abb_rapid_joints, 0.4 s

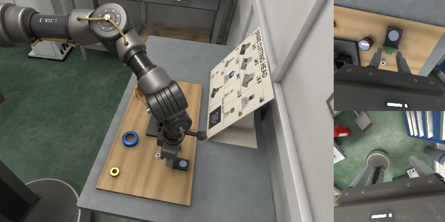R joints -33 138 46 113 -74 36 150, 453 -358 307, 0 0 -100, 0 -100 0, 110. L joints 98 18 -124 63 -64 21 -35, 647 261 45, 1 0 -100, 12 -99 0, 40. Torso joints 770. Camera 741 -115 719, -20 63 -75, 94 35 5
T_ROB_R: MoveAbsJ [-32.8,137.9,45.6,113.3,-74.0,35.6,150.0], vmax, fine, tool0;
T_ROB_R: g_MoveTo 110.0;
T_ROB_L: MoveAbsJ [98.1,18.2,-124.5,63.4,-63.7,20.6,-35.3], vmax, fine, tool0;
T_ROB_L: g_MoveTo 39.7;
Set_torso [770.3];

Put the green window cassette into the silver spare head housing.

T_ROB_L: MoveAbsJ [96.6,18.0,-124.6,62.7,-62.8,19.9,-35.4], vmax, fine, tool0;
